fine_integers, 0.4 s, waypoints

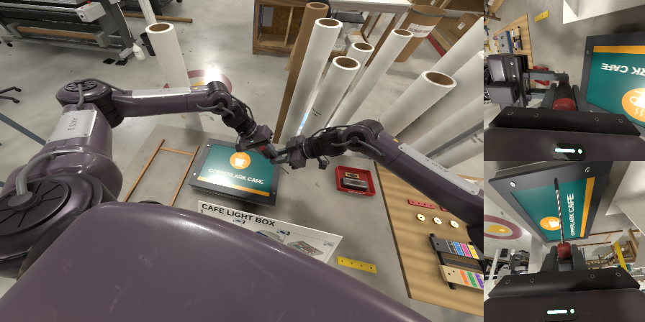R 486 46 1112, -6 70 -71, -100 -8 0, 28. L 484 64 1125, 6 -66 -75, -6 75 -66, 30. Base. Head 23 57. Camera 122 28 1626, 49 21 -84, 39 -92 0
48582,4585,111161,-18436,17016,7571,2778,48432,6447,112502,-1206,29071,-10986,3007,0,0,0,3990,9993

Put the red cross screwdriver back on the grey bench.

48521,4560,111163,-18439,16998,7575,0,48461,6457,112442,-1205,29080,-11006,5504,9,6,2,3992,9993
